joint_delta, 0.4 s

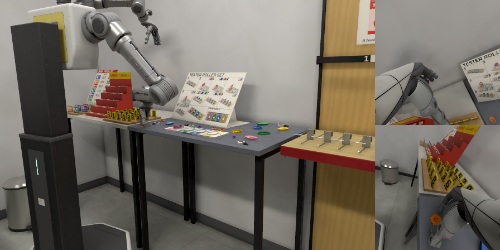R joints 9 43 -54 121 26 -52 20, 424 -120 860, -9 8 -99, 69 73 0, 24, tips 15 23 122, 17 78 123, 6 47 80, -11 43 71. L joints 115 37 -89 78 -95 72 -112, 673 -41 1348, 0 0 -100, -100 0 0, 104, tips 9 10 133, 25 -112 135, 7 -113 135, -11 -113 131. Torso joints 892. Base. Camera -933 -1251 1196, 84 51 -19, 51 -86 -3

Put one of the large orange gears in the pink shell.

R497495498488496510495499t500501500m500500500r500500500 L500499500499500500499500
